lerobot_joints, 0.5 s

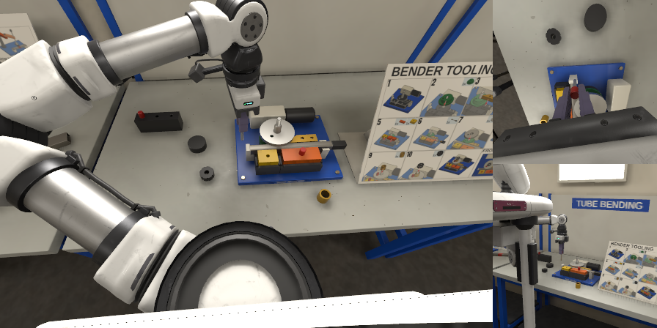R joints -64 108 72 125 65 95 15, 602 -19 153, 0 1 -100, 99 17 0, 15. Torso joints 535. Base. Head -4 56. Camera 241 -5 514, 56 -4 -83, -7 -100 0
{"j1.pos": -63.5, "j2.pos": 107.6, "j3.pos": 71.6, "j4.pos": 124.8, "j5.pos": 65.5, "j6.pos": 94.8, "j7.pos": 15.3, "grip.pos": 13, "t1.pos": 534.6, "forward.pos": 0.0, "left.pos": 0.0, "turn_left.pos": 0.0, "pan.pos": -4.0, "tilt.pos": 56.1}

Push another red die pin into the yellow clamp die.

{"j1.pos": -56.1, "j2.pos": 110.0, "j3.pos": 72.5, "j4.pos": 130.4, "j5.pos": 63.7, "j6.pos": 89.8, "j7.pos": 3.0, "grip.pos": 0, "t1.pos": 534.6, "forward.pos": -0.1, "left.pos": 0.0, "turn_left.pos": 0.0, "pan.pos": -4.0, "tilt.pos": 56.0}
